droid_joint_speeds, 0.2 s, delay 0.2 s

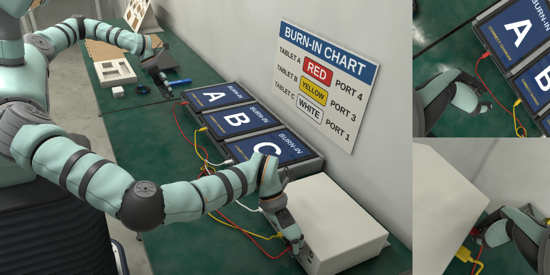R joints 62 67 -54 71 77 -102 143, 601 -505 53, 14 2 -99, 5 -100 -2, 7, tips 14 32 104, 18 53 107, 4 49 105. L joints 64 80 -55 118 105 -65 172, 510 188 140, 32 -85 -42, -6 -46 88, 20, tips 12 -23 105, 18 -56 106, 3 -56 106. Torso joints 193. Base. Camera 233 -901 720, 30 76 -58, 93 -36 0

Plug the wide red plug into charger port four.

[-0.02, 0.02, 0.00, 0.02, 0.00, 0.02, 0.00, 1.00, 0.000, 0.000, 0.000, 0.000, 0.000, 0.000, 0.000, 0.000, 0.000, 0.00, 0.01, 0.00, 0.02, -0.01, 0.00, 0.01, 0.75, 0.000, 0.000, 0.000, 0.000, 0.000, 0.000, 0.000, 0.000, 0.000, 0.000, 0.000, 0.000, 0.00]
